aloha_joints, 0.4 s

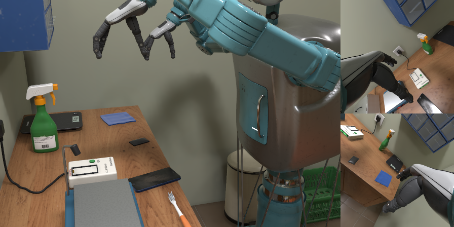R joints 3 74 51 140 85 -100 37, 368 -375 245, 0 0 -100, 100 1 0, 90, tips 15 -6 124, 21 99 126, 4 100 125. L joints 126 19 -78 86 76 -96 65, 570 59 357, 0 0 -100, -100 0 0, 96, tips 15 12 123, 21 -106 124, 4 -106 125. Torso joints 209. Camera 686 1003 548, -24 -90 -36, -97 25 0
[2.195, 0.335, -1.361, 1.503, 1.335, -1.680, 1.131, 1.00, 0.015, 0.012, 0.123, 0.021, -0.106, 0.124, 0.004, -0.106, 0.125, 0.044, 1.290, 0.892, 2.450, 1.492, -1.748, 0.654, 0.94, 0.015, -0.006, 0.124, 0.021, 0.099, 0.126, 0.004, 0.100, 0.125, 0.209]

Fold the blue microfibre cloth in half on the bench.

[2.196, 0.335, -1.361, 1.503, 1.335, -1.681, 1.131, 1.00, 0.015, 0.012, 0.123, 0.021, -0.106, 0.124, 0.004, -0.106, 0.125, -0.067, 1.233, 0.642, 2.417, 1.226, -1.496, 0.567, 0.56, 0.015, 0.014, 0.124, 0.021, 0.080, 0.126, 0.004, 0.081, 0.125, 0.209]
